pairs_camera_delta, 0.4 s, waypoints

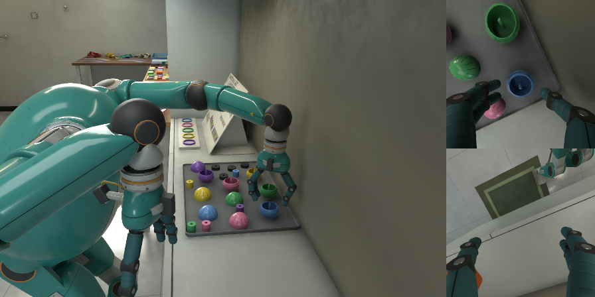R -119 185 528, -2 92 38, 23 -37 90, 126, tips 0 -75 146, 12 74 147, -12 74 147. L 133 139 921, -2 92 38, 91 18 -38, 64, tips 0 41 145, 12 -40 146, -12 -40 146. Base. Camera 543, 2 -92 -38

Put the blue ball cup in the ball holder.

R: position x=-1 y=+0 z=+0 index index_x=+0 index_y=+0 index_z=+0 middle middle_x=+0 middle_y=+0 middle_z=+0 | L: position x=+1 y=+27 z=+11 rotation rx=-0.1 ry=-0.2 rz=-0.5 grip=+1 thumb thumb_x=+0 thumb_y=+0 thumb_z=+0 index index_x=+0 index_y=+0 index_z=+1 middle middle_x=+0 middle_y=+0 middle_z=+1 | base forward=+0 left=+0 turn_left=+0.0
